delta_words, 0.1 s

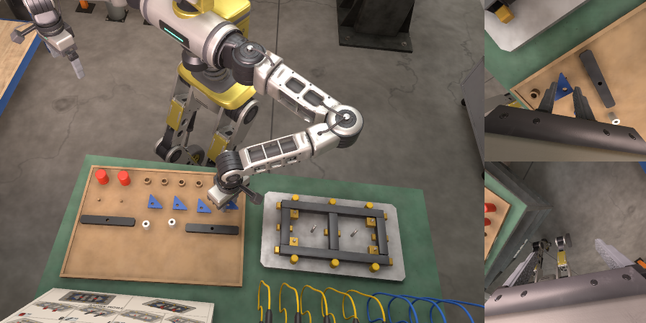R -462 806 804, 0 100 0, -75 0 66, 110. L 14 973 448, 0 100 0, -73 0 -68, 32. Base. Camera 1032, 5 85 52, 100 -6 0

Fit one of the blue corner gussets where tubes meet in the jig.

R right 0 L right 24 up 30 near 7 ccw 5 close 31 B500500500
